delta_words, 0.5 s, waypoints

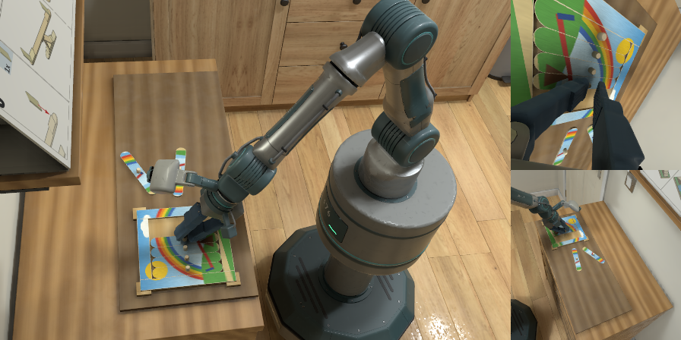R -48 1094 673, -53 84 -9, -83 -54 -14, 14. Camera 1143, 8 78 62, 99 -10 0

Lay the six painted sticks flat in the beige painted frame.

R up 13 away 2 tipaway 0
